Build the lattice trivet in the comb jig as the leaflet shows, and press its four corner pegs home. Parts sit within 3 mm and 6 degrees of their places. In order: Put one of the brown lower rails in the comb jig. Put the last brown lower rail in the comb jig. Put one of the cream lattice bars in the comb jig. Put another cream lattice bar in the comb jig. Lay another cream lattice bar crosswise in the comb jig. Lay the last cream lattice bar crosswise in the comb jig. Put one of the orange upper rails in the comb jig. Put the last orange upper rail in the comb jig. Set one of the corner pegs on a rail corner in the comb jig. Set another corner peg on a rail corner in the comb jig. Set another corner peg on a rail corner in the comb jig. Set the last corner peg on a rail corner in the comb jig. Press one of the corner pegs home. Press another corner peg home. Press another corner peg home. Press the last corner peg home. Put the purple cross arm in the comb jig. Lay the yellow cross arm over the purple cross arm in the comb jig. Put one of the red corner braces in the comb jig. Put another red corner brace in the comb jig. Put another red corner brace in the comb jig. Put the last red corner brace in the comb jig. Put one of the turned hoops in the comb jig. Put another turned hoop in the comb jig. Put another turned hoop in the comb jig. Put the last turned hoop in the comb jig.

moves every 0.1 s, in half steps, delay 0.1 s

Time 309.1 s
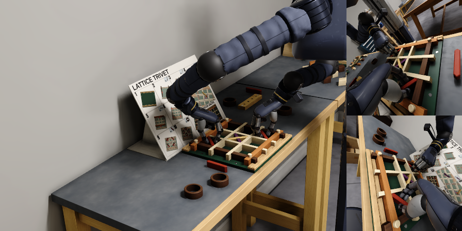C523 R576706680496600502401496485015t515532624i523563625m507563625r490543556l478542551e651665747 L526706673506600500401506486017t515468624i524437625m506437625r490457556l478458551e525617614

Rr500498504l500498504 Lt500501500r500502506l501502505
R500498500r500499507l501498506 L500498500r500500504l500500503
R500494500r500499505 L500496500r500500504l500500503
R500490500l501499504 L500494500r500500502l500500502
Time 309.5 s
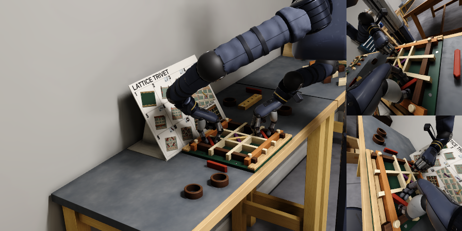C523 R576706680496600502401496485018t515531624i523564625m507564625r490541560l478540555e651665747 L526706673506600500401506486018t515469624i524437625m506436625r490459561l478460555e525617614

R500484500r500500502 L500492500r500500502
R502478501l500500501 L500492500r500500502
R500470500r500500501 L500490500r500500502l501500501
R500466500 L500486500
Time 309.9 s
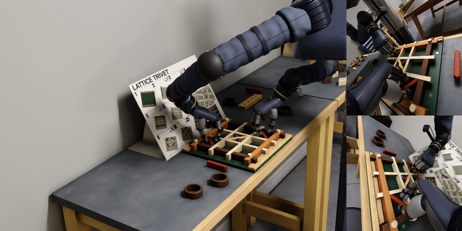C523 R576703680496600501401496485018t515531624i523564625m507564625r490540565l479539559e652665747 L526705673506600500401506486019t515470624i524436625m506436625r490459564l478460558e525616614

R500468506 L500482500r500501501
R503474519500498500500 L500480500l500501501
R504482540500494500500 L500478500
R503488559500490500500e500484568 L502478501
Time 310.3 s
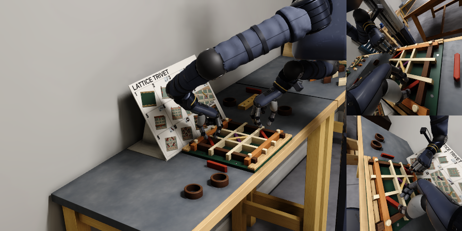C523 R576697681496600501401496485018t515531624i523564625m507564625r490540566l479539559e652665747 L526702672506600500401506486019t515470624i524436625m506436625r490459566l479460559e525614612

R505494574500488500500e501474589 L500480500
R507498583500486500500e508464602 L501482498500498500500
R507500587500486500500e510456606 L503484490500494500500
R508502585498486499500 L502488484500490500500
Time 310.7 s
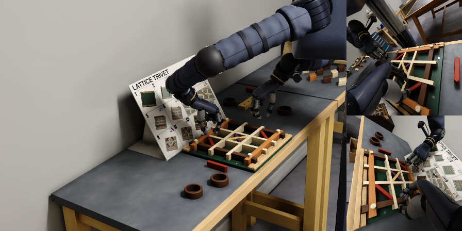C523 R578694697496600501403496476018t515530624i523564625m507564625r490540566l479539559e653660766 L526697672506600500401506485019t515470624i524436625m506436625r490460566l479461560e524612610

R508502585498486499500 L500492477500486500500
R507500587499486502500 L502494471500484500500
R506500585499486502500 L503498468502482501500
R506502585500486500500 L501500465502482501500
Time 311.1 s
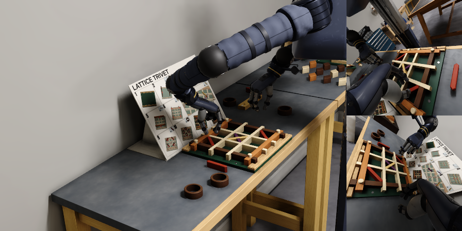C523 R579694714496600500406496467018t515530624i523564625m507564625r490540566l479539559e655646788 L526695668506600501403506477019t515470624i524436625m506436625r490460566l479461560e526610603

R508500585500486500500 L502500463501480498500
R510500586498486499500 L502500463501480498500e515488459
R510500586498484499500 L501500465500480500500
R510500586500486500500 L501500465500480500500
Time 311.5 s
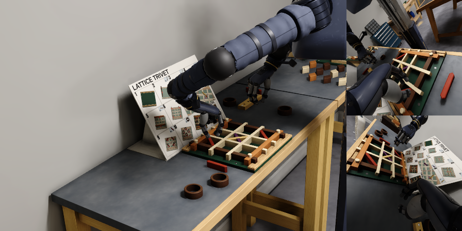C523 R581694735495600499411495455018t515530624i523564625m507564625r490540566l479539559e656625805 L527695660506600502408506461019t515470624i524436625m506436625r490460566l479461560e530608593

R508502585500486500500 L504500464500480500500
R509500581498486499500 L501500465500482500500
R506500570500488500500 L500500471500484500500
R503500557500490500500 L500500477500486500500
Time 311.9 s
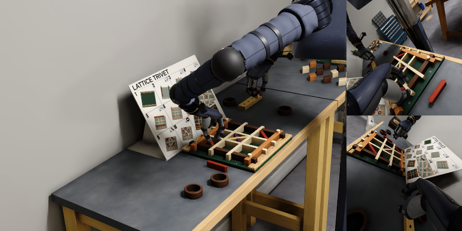C523 R583694754496600497417495445018t515530624i523564625m507564625r490540566l479539559e655605814 L527694652505600503415506448019t515470624i524436625m506436625r490460566l479461560e535606584

R503500549498492499500 L501502480501488498500
R504500545500492500500 L501502482501490498500
R504500540500494500500 L500500484500492500500
R503500536500494500500 L502498486500492500500
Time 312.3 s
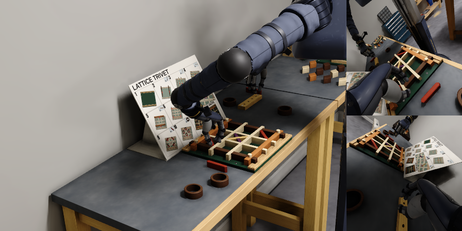C523 R583694766496600497421495440018t515530624i523564625m507564625r490540566l479539559e654596815 L527695647506600504420507440019t515470624i524436625m506436625r490460566l479461560e538606579

R505500536500494500500 L502500486500492500500
R505500536500494500500 L500500485500492500500
R504500545500492500500 L501500482500490500500
R507500558498490499500 L502500476500486500500
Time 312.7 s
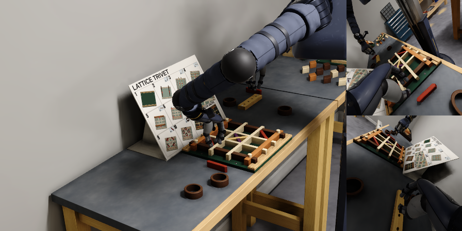C523 R584694774495600497423494436018t515530624i523564625m507564625r490540566l479539559e655593816 L527695644505600504424507435019t515470624i524436625m506436625r490460566l479461560e540605575

R507500566498488501500 L501500473500484500500
R507500574499486502500 L501502473502484501500
R507502583499486502500 L501504473502486501500
R508502585500486500500 L502508478500488500500
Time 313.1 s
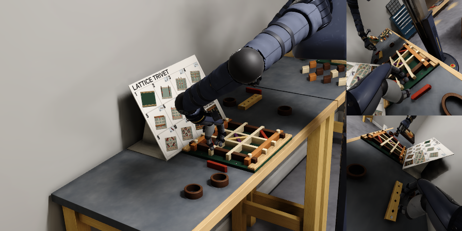C523 R585695786496600495428494431018t515530624i523564625m507564625r490540566l479539559e656590816 L527695639505600505431507428019t515470624i524436625m506436625r490460566l479461560e545603570

R507502581500486500500 L502512484500492500500
R506506570500488500500 L500516492500496500500
R505514551500492500500 L499518498500498500500
R502524530500494500500 L501520498e492504508
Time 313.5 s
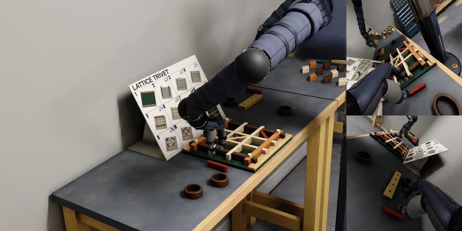C523 R587695806495600494437493423018t515530624i523564625m507564625r490540566l479539559e654593816 L528697635504600506437507423019t515470624i524436625m506436625r490460566l479461560e548604568

R501530513 L501522498
R501528504e485518500 L500518500
R500524500 L501514498
R498516499 L501510498
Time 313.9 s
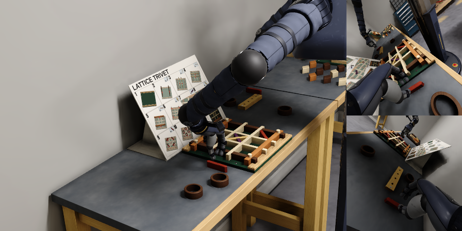C523 R587701810496600494439492421018t515530624i523564625m507564625r490540566l479539559e652598816 L528702634504600506437507422019t515470624i524436625m506436625r490460566l479461560e546605570

R502510499 L500506500
R502504501 L500502500
L500502500
hold
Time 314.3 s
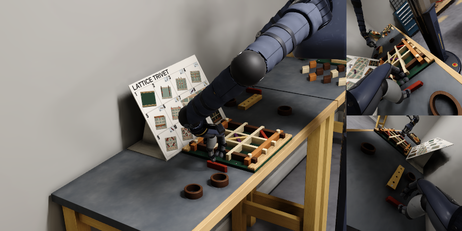C523 R587704810495600494439493421018t515530624i523564625m507564625r490540566l479539559e651600816 L528703634504600506437507422019t515470624i524436625m506436625r490460566l479461560e546606570

hold
Rt500498501i500501500m500501500 Lt500501500i500499500m500499500
R501504498t500497501i500502500m500502500 L502502501t500503500i500498500m500498500
R499508498 L502508501m500498500
R499512498 L502514499
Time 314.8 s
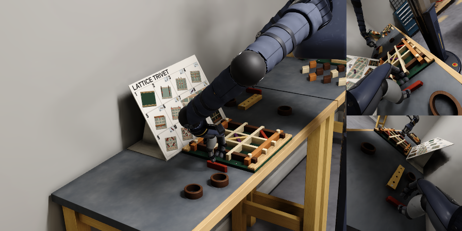C523 R587704810495600494439493421020t515529624i523564625m507564625r490540566l479539559e651600816 L528704634504600506437507422020t515470624i524436625m506436625r490460566l479461560e546606570

R499516498501498498500 L502518499498498499500
R500518500 L500518500
R500518500 L500516500500500500500
R500516500 L500514500
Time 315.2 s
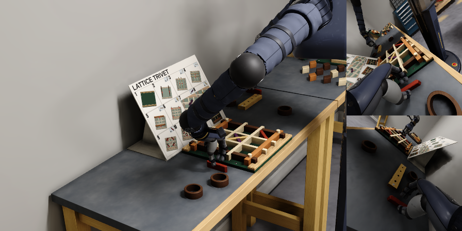C523 R587707810496600494439493421023t515528625i523566625m507566625r490540566l479539559e649603815 L528707634504600505438506422024t515473624i524435625m506434625r490460566l479461560e545608572

R500512500 L500512500
R500508500 L500508500
R500506500 L500506500
hold
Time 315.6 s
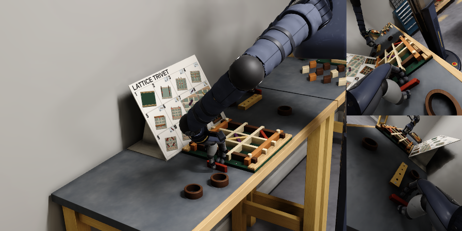C523 R587710810496600494439493421023t515528625i523566625m507566625r490540566l479539559e648605815 L528710634504600505438507422024t515473624i524435625m506434625r490460566l479461560e545609573

hold
R500500500
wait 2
Rt500507500i500495500m500495500 Lt500494500i500504500m500505500
hold
Rt500507500i500495500m500494500 Lm500505500
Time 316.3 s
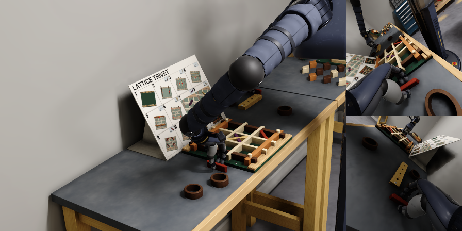C523 R587711810496600494439493421021t515529625i523565625m507565626r490540566l479539559e648606815 L528710634504600505438507422022t515472624i524435625m506435625r490460566l479461560e545610573

Rt500505500i500495500m500495500 Lt500496500i500504500m500505500
Rt501505498i500498499m499498499 Lt500496500i500504500m500504500
Rt501513495i499495498m499495497r500500498l500501498 Li500504500
Rt502519493i499493497m499493496r500500497l501500497 Lt501494498i499501499m500503498
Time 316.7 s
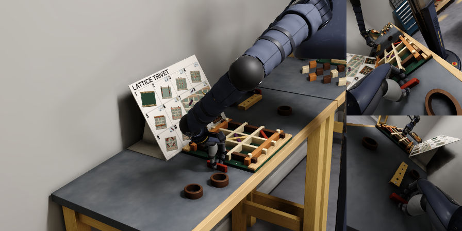C523 R587711810496600494439493421009t515535625i524560625m506559625r490540566l479539559e648606815 L528710634504600505438507422010t515466625i524441625m506441626r490460566l479461560e545610573

Rt502517494l501500497 Lt502483494i498506498m499508496r500500497l500500498
Rt502520492i499490496m500490496r500500497l501501497 Lt503477490i498509496m499511494l501500497
Rr500500497l500500498 Lt502480492m499509496r500500497
Rl500500498 Li499511496m500511495r500500497l501499497
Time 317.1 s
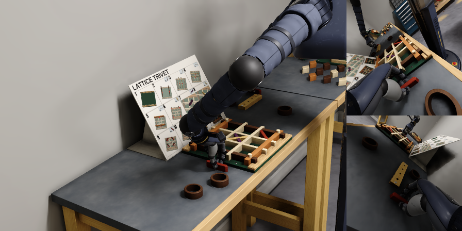C523 R587711810496600494439493421007t515537624i524559625m507559625r490540562l479540556e648606815 L528710634504600505438507422007t516463624i523441625m506442625r490460564l479461557e545610573

Rr500500497l500500498 Lt501480492r500500497
Ll500500498
R500498500t502518493i498491497r500501497l500501498 L500498500t501481493i498509497r500500497l500500498
R500494500 L500496500
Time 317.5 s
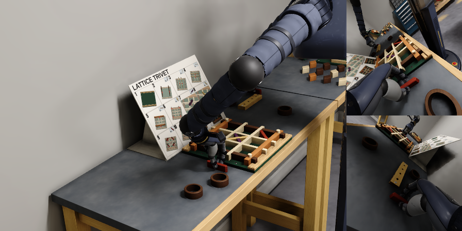C523 R587711810496600494439493421006t515537624i524559625m507559625r490540559l479540553e648606815 L528710634504600505438507422007t515463624i524442625m507442625r490460561l479460555e545610573

R500488500m499491496r500501498l500501498 L500492500t501483494m498510496r500499497l500499498
R500480500t502517493r500501498 L500486500i498508497m498509496l500499498
R499472498l500501499 L500482500t501484494i499507497r500499498
R499464498t502517494i498492497r500501499 L500480500i499507498m500508497r500499498l500499499
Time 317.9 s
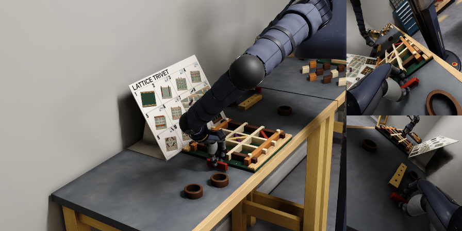C523 R587707810496600495439493421007t515537624i524559625m507559625r490541557l479541551e649604815 L528708634504600505438507422007t515464624i523442625m506442625r490459558l478459552e545609572

R499456496 L500476500t501485495l500499499
R498450491 L502474501r500499499
R493454479500498500500 L504470501
R487466465500494500500 L506464502t501486495i499506498m499508496r500498499
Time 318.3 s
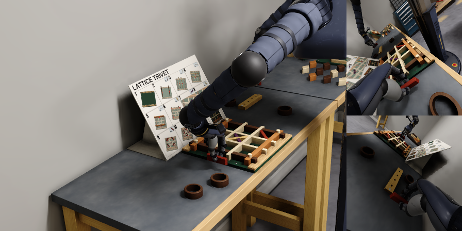C523 R586697808496600495439494421007t515537624i523559625m507559625r490542556l478541551e652596816 L528703635504600505438507422007t515464624i524442625m507442625r490458556l478458551e546606570

R479480447498488499500 L507464504t501487496i499505498m499507497
R473490431498484499500 L507468504500496500500t500488496
R470496419500482500500 L511474507500492500500m499506497
R469498417500482500500 L516484511501488498500
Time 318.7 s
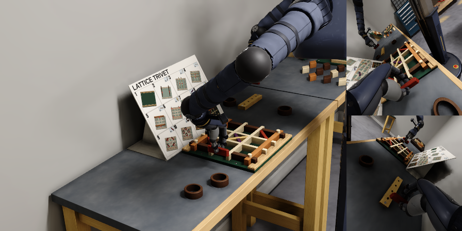C523 R581694795497600494447493415007t515537624i523559625m507559625r490542556l478541551e652595816 L530695635504600505439506421008t515464624i524442625m506442625r490457555l478458551e548602567

R469500417499482502500 L522492512501484498500
R469500415499482502500 L525496513500480500500
R469500415500482500500e463530500 L527498516500478500500t501486495m500507497
R471500417500482500500 L527500516500476500500
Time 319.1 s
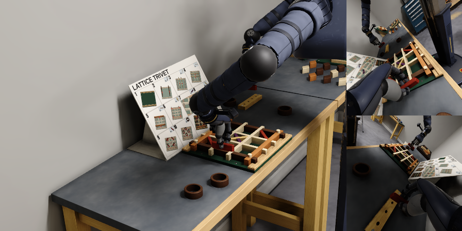C523 R575694776497600494460493409007t515537624i523559625m507559625r490542556l478541551e647602816 L535693639504600506451507413008t515464624i524442625m506442625r490457555l478458551e552600564

R469498417500482500500t501516494i499492498r499501499 L525500515500476500500e511490491
R471500415500482500500 L523500515500478500500i499506498
R469498417500482500500 L525500513500478500500m499508496
R468498419500482500500m499492496 L527502514500478500500
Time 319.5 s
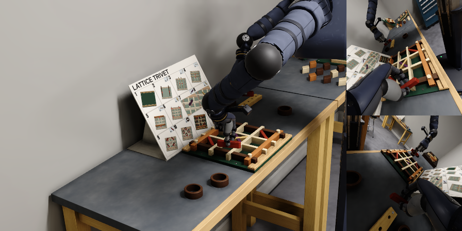C523 R568694758498600494473494404007t515537624i523559625m507559625r490543556l478541551e637610815 L540694642503600506467506406007t515464624i524442625m506442625r490457555l478458551e554599562

R468498419500482500500t501515495m499493497 L525500515500476500500
R471498417500484500500t501514495i499493498 L525500513500476500500
R470498419500484500500 L525498513499478502500
R470498419500482500500 L527498516499478502500
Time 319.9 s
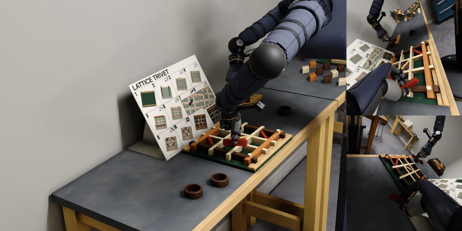C523 R561693739499600494486494401007t515537624i523559625m506559625r489543556l478541551e624619810 L546694645502600506484506401007t515464624i524442625m506443625r490457555l478458551e557598560

R470498419500482500500t501513495i499494497m500494497e426530467 L527500516500478500500
R471500417500482500500 L527500516501478498500
R469500417499482502500t501513496i499494498 L525500515500478500500t501485495
R469498417499482502500t501515495i499493498m499493497 L522502512500480500500
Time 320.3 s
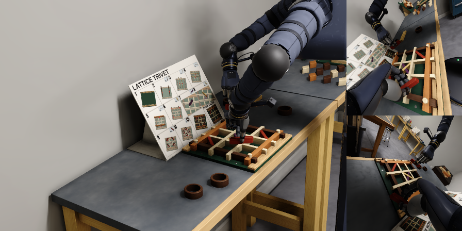C523 R554693721500600494500494400007t515537624i523559625m507559625r489543556l478541551e608627802 L552694649501600506501506400007t515464624i524442625m506443625r490457555l478458551e558599559

R471500424500482500500t502519493i499492497m499491496 L516506511500484500500
R474504429500484500500 L509512506500488500500
R480510445500488500500t502518493 L505516504
R489518470 L501518502500498500500
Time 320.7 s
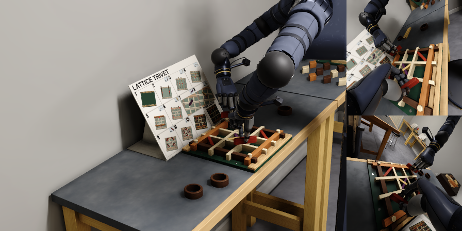C523 R548694704501600494513494401007t515537624i524559625m507559625r489543556l478541551e593632790 L555696650500600506512506401007t515464624i524442625m506443625r490457555l478458551e561603558

R497522489500498500500 L501518502
R501522496 L502516501
R502518499 L500512500499500502500
R500512500 L500508500
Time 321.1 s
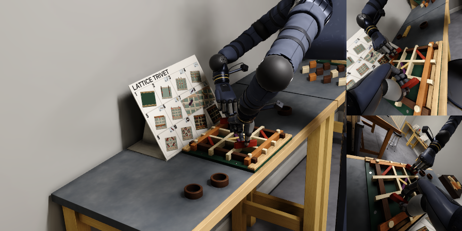C523 R548699701502600495515494401007t515537624i524559625m507559625r489543556l478541551e591635785 L555699651500600506512506401007t515464624i524442625m506443625r490457555l478458551e561606559

R500506500 L500506500
R500504500
hold
hold
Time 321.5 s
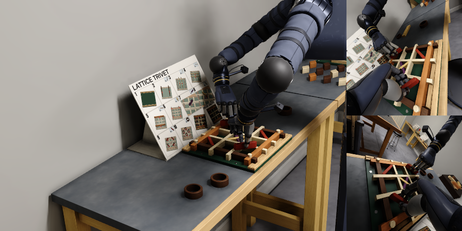C523 R548700701501600495515494401007t515537624i524559625m507559625r489543556l478541551e591636785 L555700651499600506512506401007t515464624i524442625m506443625r490457555l478458551e561607559

hold
L501500498
R500500500498502501500
L500500500500502500500
R501500502 Lt500486495
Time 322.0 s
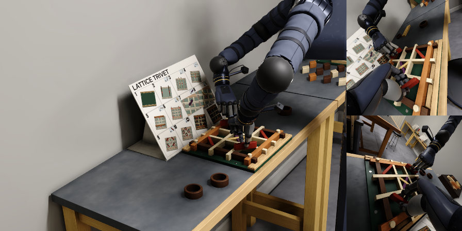C523 R547700701501600494514493401007t515537624i524559625m507559625r489543556l478541551e591636785 L555700651499600506512506401007t515464624i524442625m506443625r490457555l478458551e561607559

R501502502e497496503 L499502502
R500504500e498496501 Le491498504
R500504500 L500502500
R500504500
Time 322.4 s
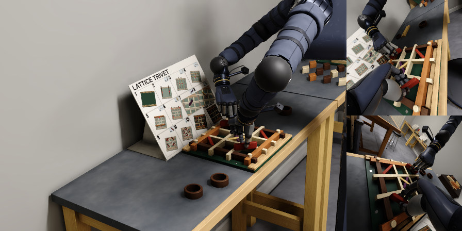C523 R548701702501600493514493401007t515537624i524559625m507559625r489543556l478541551e591636785 L555701651499600506511506401007t515464624i524442625m506443625r490457555l478458551e560607560

hold
hold
R500500500
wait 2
R500500500498500499500 L500500500499500498500
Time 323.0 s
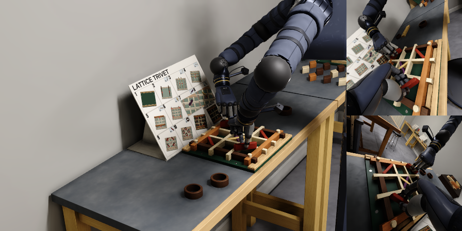C523 R548701702501600493514493401007t515537624i524559625m507559625r489543556l478541551e591636785 L555701651499600506511506401007t515464624i524442625m506443625r490457555l478458551e560607560

hold
R500500500 L499500502
hold
R500502500
R500504500 L500502500
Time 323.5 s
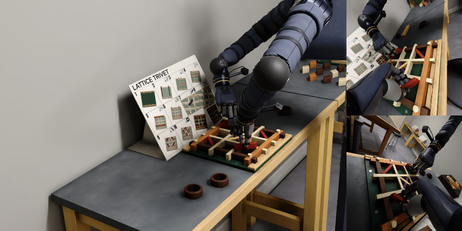C523 R548701702501600493514492401007t515537624i524559625m507559625r489543556l478541551e591636785 L555701651501600505511505401007t515464624i524442625m506443625r490457555l478458551e559607560

R500506500498502499500 L502504501
L502506501
R502504501500500500500 L500506500
R502504501 L500504500
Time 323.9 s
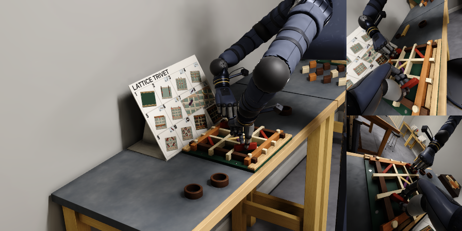C523 R547702702501600492513492401007t515537624i524559625m507559625r489543556l478541551e592637785 L555702651500600505511505401007t515464624i524442625m506443625r490457555l478458551e559608561

R500504500 L500504500
R500504500 L500504500
hold
R500502500
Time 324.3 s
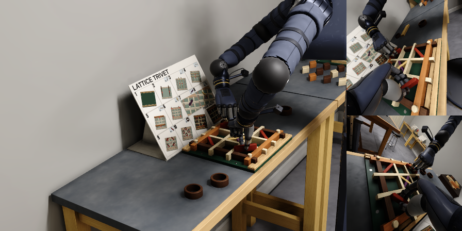C523 R548703702501600492514492401007t515537624i524559625m507559625r489543556l478541551e592637785 L555703651501600505511505401007t515464624i524442625m506443625r490457555l478458551e559608561

hold
Ri498491497
hold
hold
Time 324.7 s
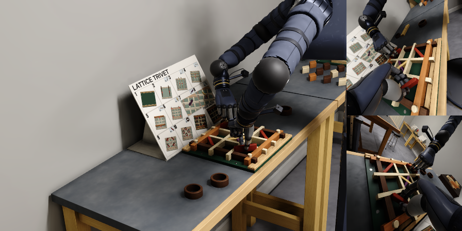C523 R548704702501600492514492401007t515537624i524559625m507559625r489543556l478541551e592637784 L555703651501600505511505401007t515464624i524442625m506443625r490457555l478458551e559608561

R500500500 L500502500
R500502500 L500504500
R500506500 L500506500
R500508500 L500506500
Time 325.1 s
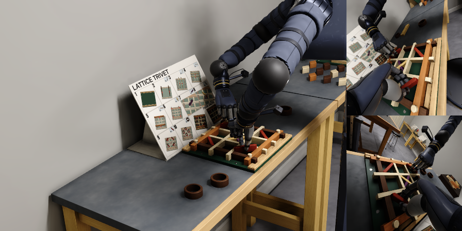C523 R548704702501600492514492401007t515537624i523559625m507559625r489543556l478541551e592637784 L555704651501600505511505401007t515464624i524442625m506443625r490457555l478458551e559608561

R500506500 L500506500
R500506500 L500506500
R500506500 L500506500
R500506500 L500506500t499486495i498507498
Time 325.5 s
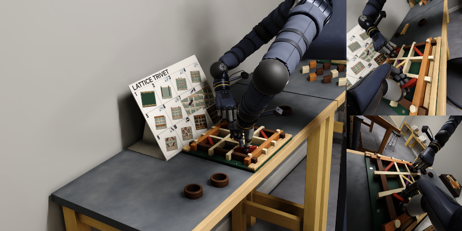C523 R547706702501600492514492401007t515537624i523559625m507559625r489543556l478541551e592638784 L555705651500600505511505401007t515464624i524442625m506443625r490457555l478458551e559609561

R500504500 L502506501
R500504500 L502504501
hold
hold
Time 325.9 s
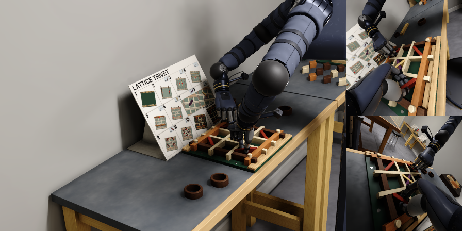C523 R547707702501600492514492401007t515537624i523559625m507559625r489543556l478541551e592638783 L555706651501600505511505401007t514464624i523442625m506442625r490457555l478458551e559610562

hold
Rt501509497i499495498m500496498 L500500500t500493498i500503499m500504499
Rt500501500i500499500m500499500 Lt501500500i500501500m500501500
Rt500499500i500502500m500502500 Lt500501500i500498500m500498500
Rt500498500i500503500m500503500 Lt500502500i500497500m500497500
Rt500497500i500504500m500504500 Lt499503500i500496500m500496500
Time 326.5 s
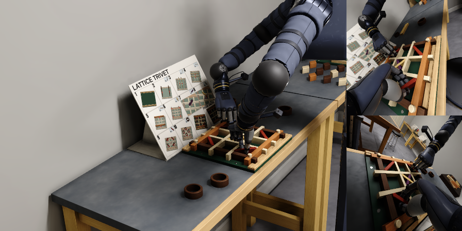C523 R547707701501600492514492401009t515535624i523560625m507560625r489543556l478541551e592638783 L555706651500600505511505401010t514466624i523441625m506442626r490457555l478458551e559610562

Lm500497500
Rt500497500i500501500m500501500r500499502l500499502 Lt500502500m500497500r500502502l500501502
Rr501497503l501497503 Lt501501500r500501504l500501503
Rt501498500r500498506l501498505 Lt501501500r500502507l501502506
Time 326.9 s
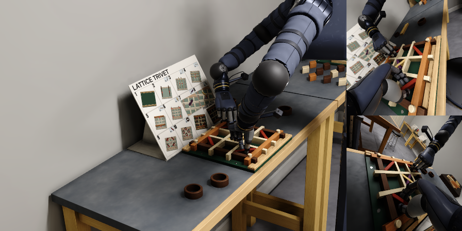C523 R547707702501600492514492401016t514532624i523563625m507563625r489542556l478541551e592638783 L555706651501600505511505401017t514469624i523437625m506438625r490457556l478458551e559610562

Rr500499504l500499503 Li501499500
Ri500501500m500501500r500500503l500500502 Lr500501503l500500503
R502498501r500500502l500500502 L500498500r500500502l500500502
R502496501r500500502 L500494500r500500502l500500502
